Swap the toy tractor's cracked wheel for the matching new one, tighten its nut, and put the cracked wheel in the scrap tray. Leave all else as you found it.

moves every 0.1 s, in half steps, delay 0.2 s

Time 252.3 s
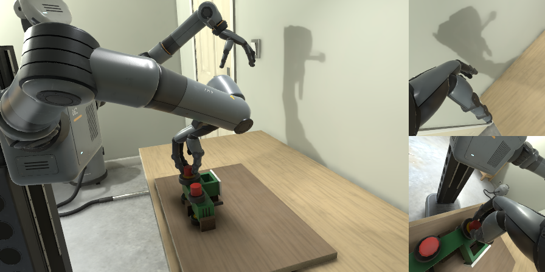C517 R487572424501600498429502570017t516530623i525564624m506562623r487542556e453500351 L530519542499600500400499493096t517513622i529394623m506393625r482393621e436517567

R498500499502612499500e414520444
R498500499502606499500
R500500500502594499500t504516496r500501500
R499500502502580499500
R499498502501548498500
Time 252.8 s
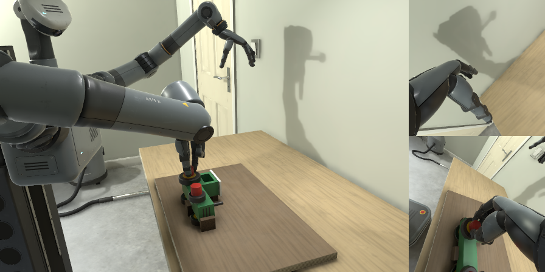C517 R487572424500600499522501598016t516530623i525564624m506562623r487542556e431503336 L530518542499600500400499493096t517513622i529394623m506393625r482393621e436517567

R499498502501518498500
hold
hold
R499498502500498500500t503512496i499493498m500496498 L499500504
Rt501504499i500498499m500499499
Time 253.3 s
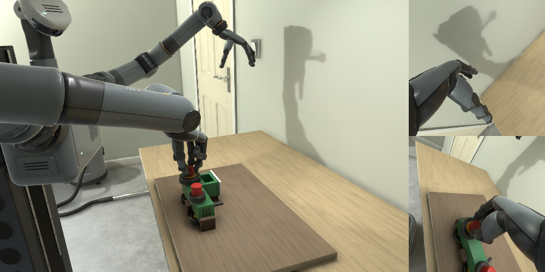C517 R487572424501600500550500587017t516530623i525564624m506562623r486543556e426503334 L530518542499600500400499493096t517513622i529394623m506393625r482393621e436517567

R499500502500498500500t500499500i500501500m500501500 L500500500
R498500501500496500500t500499500i500501500
R500498500501482498500t500499500i500502500m500502500
R500500500500466500500t500498500i500503500m500503500e513512498
R500500500500438500500t500495500i500505500m500506500r500499502
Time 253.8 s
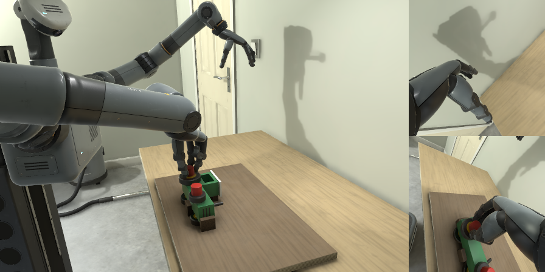C517 R487572424501600499546500589020t516528623i525566624m506563623r486543556e426503334 L530518542499600500400499493096t517513622i529394623m506393625r482393621e436517567

R501502498500412500500m500505501r500499505 L500500500
R502500499500398500500t501497500m500504501r500499505
R502500501500392500500r500499505
R500500500500390500500r500499505
R500502500499390502500m500501500r500499504
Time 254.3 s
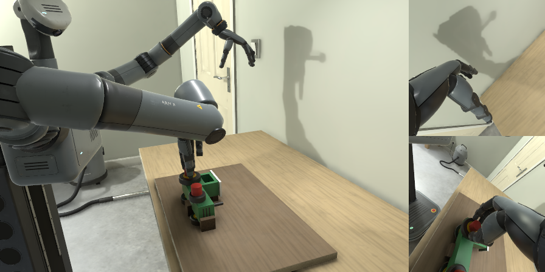C517 R487572424501600499475501597031t517523623i526571624m506570624r487542561e437505338 L530518542499600500400499493096t517513622i529394623m506393625r482393621e436517567

R500500500499388502500r500499503
R500500500500388500500e571498571
R500502500498390499500e558488573
R500500500496390499500e547482574
R501500498497390497500
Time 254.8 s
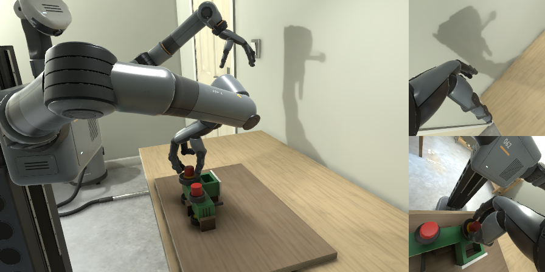C517 R487572424500600501404500528032t517523623i526571624m506571624r487540566e458506353 L530518542499600500400499493096t517513622i529394623m506393625r482393621e436517567

R502500499499388498500
R502500499499388498500e517480549
R501500498499390498500e502458544
R501500498499390498500e489444538
R501498498499388498500
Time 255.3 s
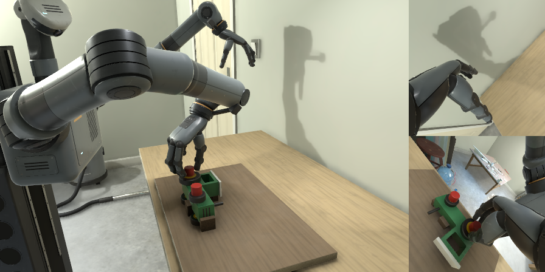C517 R487572425500600501428501431032t517523623i526571624m506571624r487540566e467502369 L530518542499600500400499493096t517513622i529394623m506393625r482393621e436517567

R501498498499388498500e479464500
R501500496499390498500
R501500498499390498500
R500498500501390498500e459484448
R500498500500390500500
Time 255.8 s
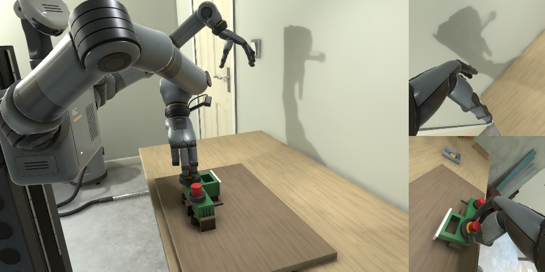C517 R487572424500600500523500403032t517523623i526571624m506571624r487540566e462491372 L530518542499600500400499493096t517513622i529394623m506393625r482393621e436517567

R500498500500390500500
R501500498500406500500e436512419
R499500498500426500500
R500500500502456499500
R500500500502484499500
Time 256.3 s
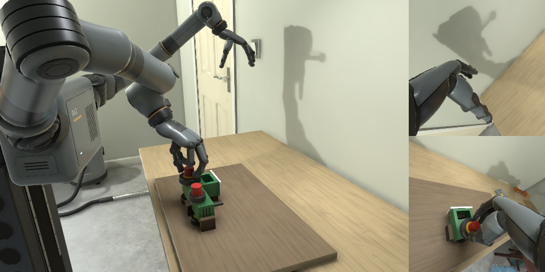C517 R487572424500600499593499463032t517523623i526571624m506571624r487540566e449491354 L530518542499600500400499493096t517513622i529394623m506393625r482393621e436517567

hold
hold
Rt500502500m500499500
Rt500507500i499494500m500494500
R500500500499502502500t500512500i499490500m500489500
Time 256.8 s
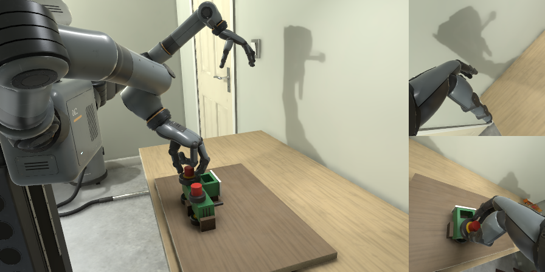C517 R487572424501600500597499476032t517523623i526571624m506571624r487540566e443493348 L530518542499600500400499493096t517513622i529394623m506393625r482393621e436517567

R499500502499504502500i499490500m500490500
R500498500500508500500t500503499i500501500m500501500
R500500500501518498500t502511496i500498498m500501498r500500498
R502502501500554500500t503520492i500493496m500496496r500500497
R502502501500590500500i499491497r500500497e566478582
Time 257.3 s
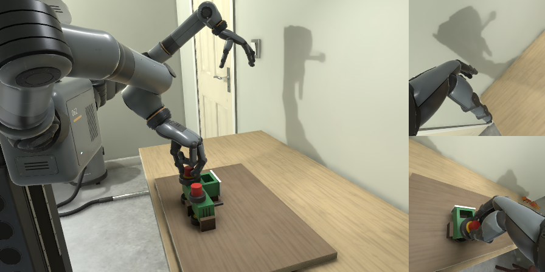C517 R487572424500600500596500471019t516529624i525566625m506563624r487540566e444493349 L530518542499600500400499493096t517513622i529394623m506393625r482393621e436517567

R502502501498606499500t502519494i499487497m500493498r500500497
R502502499498612499500r500500497
R503502497500612500500t503519494r500500497e546510564
R501502496500612500500t505520493r500500497
R501504496498612501500i499490497
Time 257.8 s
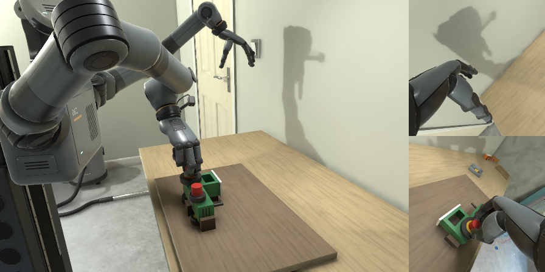C517 R486572425501600500540500408015t515531623i525565624m506561623r487540561e458490367 L530519543499600500400499493096t517513622i529394623m506393625r482393621e436517567

R501504496499612502500r500501498e523526515
R502504494500610500500
R502502494500612500500
R502502494500612500500r500501499
R502502494500612500500e489516461
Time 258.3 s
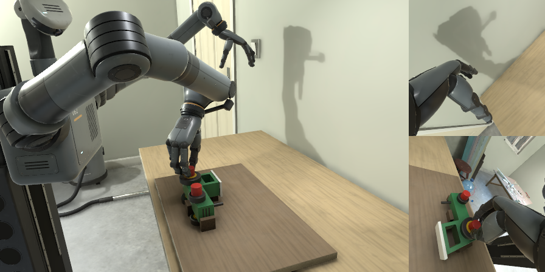C517 R486573425501600500441500419015t515531623i525564624m506561623r487541558e466496374 L530519543499600500400499493096t517513622i529394623m506393625r482393621e436517567

R500502494500612500500
R500502494500612500500t506521493r500501499
R498502493502612501500
R498502493502610501500e448502428
R497502495502594501500
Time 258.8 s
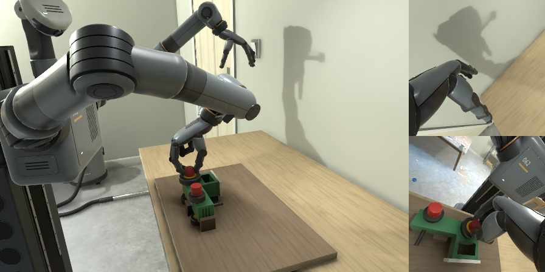C517 R487573425501600499400501510015t515531623i525565624m506561623r486542557e463501363 L530519542499600500400499493096t517513622i529394623m506393625r482393621e436517567

R495502494500572500500
R495502494502542501500
R497502497502516501500
R497502497
hold
